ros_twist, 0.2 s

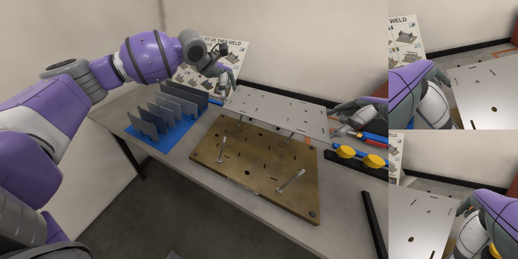R 619 -145 166, 1 47 -88, 100 -1 1, 63, tips 13 -8 122, 15 97 126, 6 44 74, -10 40 66. L 617 152 168, 1 -47 -88, -100 -2 0, 63, tips 12 8 122, 15 -96 126, 6 -43 75, -10 -40 66. Base. Camera 174 42 432, 60 36 -71, 52 -85 0

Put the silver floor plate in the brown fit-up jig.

right_twist: {linear: {x: -0.192, y: -0.017, z: -0.014}, angular: {x: -0.01, y: -0.02, z: -0.01}}
right_gripper: {position: 0.061}
right_thumb: {thumb_x: 0.000, thumb_y: 0.000, thumb_z: 0.000}
right_index: {index_x: 0.000, index_y: -0.005, index_z: 0.000}
right_middle: {middle_x: 0.000, middle_y: 0.000, middle_z: 0.000}
right_ring: {ring_x: 0.000, ring_y: 0.000, ring_z: 0.000}
left_twist: {linear: {x: -0.186, y: -0.010, z: -0.015}, angular: {x: 0.01, y: -0.02, z: 0.00}}
left_gripper: {position: 0.063}
left_thumb: {thumb_x: 0.000, thumb_y: 0.000, thumb_z: 0.000}
left_index: {index_x: 0.000, index_y: -0.005, index_z: -0.002}
left_middle: {middle_x: 0.000, middle_y: 0.000, middle_z: 0.000}
left_ring: {ring_x: 0.000, ring_y: 0.000, ring_z: 0.000}
cmd_vel: {linear: {x: 0.000, y: 0.000}, angular: {z: 0.00}}
